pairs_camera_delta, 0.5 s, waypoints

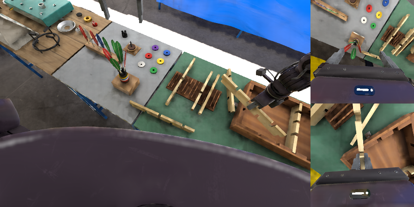R 441 11 605, -1 43 91, 85 -47 22, 12. L -110 -304 464, 0 43 90, 99 15 -7, 110. Base. Camera 656, 0 -42 -91

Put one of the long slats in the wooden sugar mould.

R: position x=+159 y=+90 z=-30 rotation rx=+0.0 ry=-11.2 rz=-25.0 grip=-12 | L: position x=+0 y=+0 z=+0 | base forward=+0 left=+0 turn_left=+0.0
